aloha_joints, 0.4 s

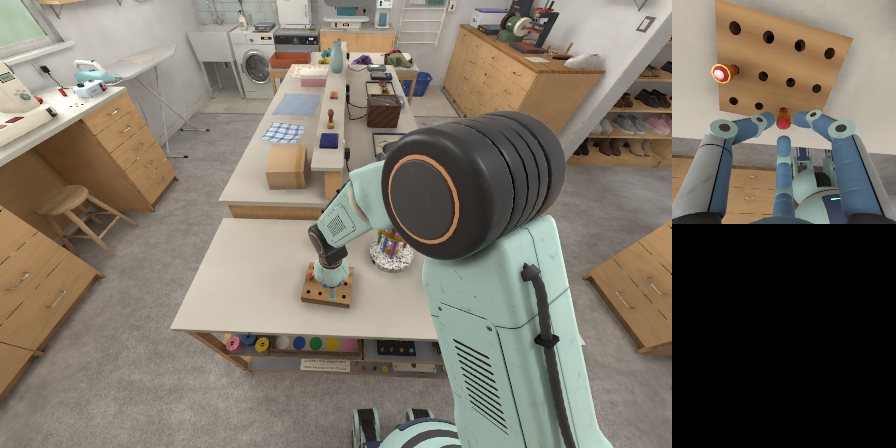R joints -29 29 113 -8 30 152, 377 221 88, 1 0 -100, -44 -90 0, 26, tips 0 -20 147, 18 11 147, -19 11 147. Torso joints 274. Base. Camera 51 210 742, 66 0 -75, 0 -100 0
[-0.508, 0.512, 1.980, -0.145, 0.530, 2.654, 0.19, 0.000, -0.020, 0.147, 0.018, 0.011, 0.147, -0.019, 0.011, 0.147, 0.274, 0.000, 0.000, 0.000]

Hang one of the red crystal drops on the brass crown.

[-0.508, 0.544, 1.978, -0.153, 0.501, 2.663, 0.01, 0.000, -0.011, 0.147, 0.011, 0.006, 0.147, -0.012, 0.007, 0.147, 0.274, 0.000, 0.000, 0.000]
